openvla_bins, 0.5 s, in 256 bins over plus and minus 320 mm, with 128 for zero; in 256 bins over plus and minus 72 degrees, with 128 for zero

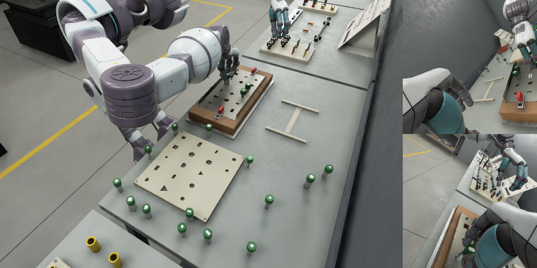R 111 -257 1126, 4 68 73, 62 -59 51, 13, tips 22 41 153, 34 75 155, 9 75 155. L 358 -474 1225, 7 93 36, -14 -35 92, 50, tips 21 -23 154, 30 -93 154, 6 -93 154. Base. Camera 1567, 0 -70 -71

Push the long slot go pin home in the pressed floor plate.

128 132 133 128 128 128 0 128 128 128 128 128 128 128 128 128 128 128 128 128 128 128 106 128 128 128 128 128 128 128 128 128 128 128 128
